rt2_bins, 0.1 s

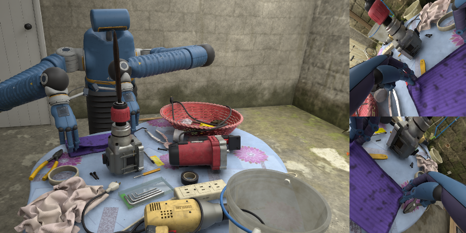R 906 -186 755, -10 -2 -99, 96 24 -10, 0, tips 14 33 144, 23 45 143, 6 45 143, -9 36 58. L 883 5 780, -3 -1 -100, -97 -24 3, 0, tips 14 -40 143, 26 -44 143, 5 -45 142, -9 -36 57. Camera 1753 -85 1203, -88 28 -38, 28 96 4

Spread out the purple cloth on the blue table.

0 130 128 128 128 128 128 254 128 128 128 128 128 128 128 128 128 128 128 128 129 128 128 128 128 130 255 128 128 128 128 128 128 128 128 128 128 128 128
